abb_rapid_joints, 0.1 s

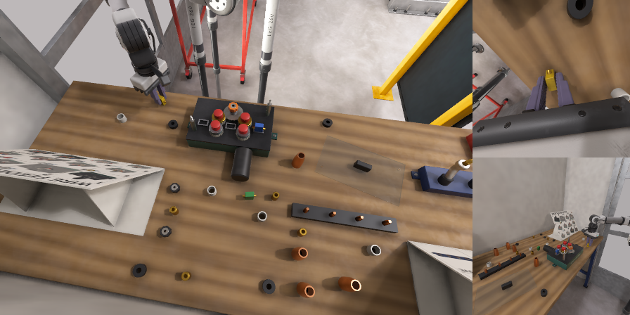R joints 101 92 -87 137 -87 91 -33, 519 -178 27, 1 0 -100, 94 -35 1, 18. Torso joints 588. Base. Camera 988 156 609, -44 -7 -90, -16 99 0
MoveAbsJ [101.0,92.1,-86.8,136.8,-86.6,90.5,-33.4], vmax, fine, tool0;
g_MoveTo 18.4;
Set_torso [588.1];
Set_base [0.0,0.0,0.0];

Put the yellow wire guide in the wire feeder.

g_MoveTo 6.8;
Set_base [0.0,0.2,0.0];
